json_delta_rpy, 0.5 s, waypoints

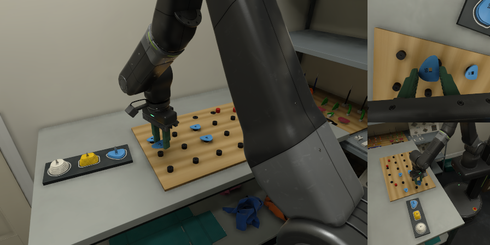R 561 97 80, 0 -1 -100, 92 39 0, 37. Base. Camera -32 250 519, 80 -31 -52, -37 -93 -2

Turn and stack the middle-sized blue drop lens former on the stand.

{"arm": {"position": {"x": 56.3, "y": 100.8, "z": -1.8}, "rotation": {"roll": 0.5, "pitch": 0.0, "yaw": -20.2}, "grip": 0.30}}
